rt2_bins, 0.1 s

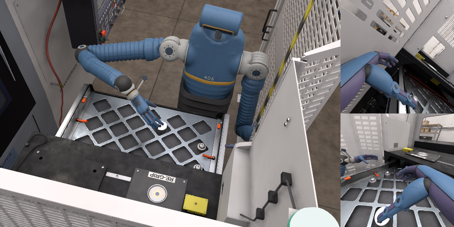R 443 -221 175, -19 65 -74, 89 43 14, 116, tips 15 -27 139, 23 111 142, 6 111 142, -11 112 137. L 554 192 117, 50 -86 -10, -86 -50 -5, 116, tips 15 27 139, 23 -111 142, 6 -111 142, -11 -111 137. Camera 1445 -19 1460, -62 -8 -78, -22 97 7

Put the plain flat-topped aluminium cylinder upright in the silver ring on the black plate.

0 121 127 113 123 130 136 0 128 128 128 128 128 128 128 128 128 128 128 128 128 128 128 128 128 128 0 128 128 128 128 128 128 128 128 128 128 128 128
